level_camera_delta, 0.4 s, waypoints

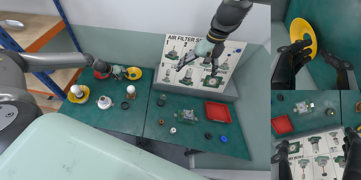R 272 360 359, 0 100 0, -93 0 37, 126, tips 0 -75 145, 23 74 147, 0 74 147, -23 74 147. L -83 627 565, 54 77 35, -64 64 -42, 18, tips 0 18 145, 23 -17 146, 0 -17 146, -23 -17 146. Base. Camera 1473, 0 82 57, 100 0 0

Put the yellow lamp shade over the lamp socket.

R500500500 L507510505500500500497t500498500i500502500m500502500r500502501 B500500500
